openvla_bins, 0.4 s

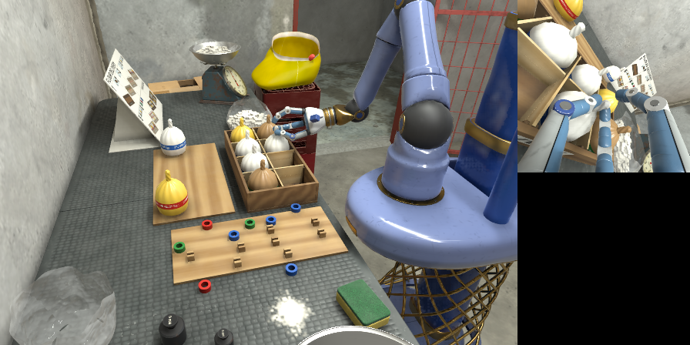R 62 -141 1171, -97 21 12, -14 -88 45, 21, tips 0 -11 147, 24 14 147, -13 10 150. Base. Camera 632, -1 -85 -53

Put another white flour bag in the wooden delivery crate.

128 128 128 128 128 128 32 128 124 129 128 128 128 126 131 129 128 128 128
